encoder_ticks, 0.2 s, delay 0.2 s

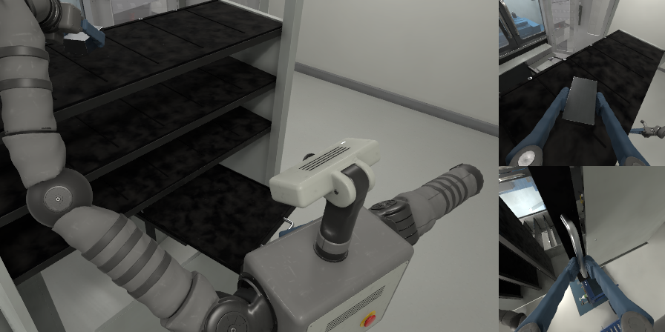R joints 49 89 -105 138 71 22 63, 337 -184 912, 57 77 -29, -31 -12 -94, 11. L joints 136 34 -80 47 -101 108 -47, 617 252 1566, 62 -52 -59, -64 -77 0, 51. Camera -303 462 1925, 62 -47 -62, -56 -83 6
2601,3061,851,3624,2862,2304,2766,11,3594,2434,1138,2578,894,3282,1513,51

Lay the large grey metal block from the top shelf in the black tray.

2600,3060,849,3623,2861,2305,2764,0,3606,2509,1195,2881,899,3251,1792,42
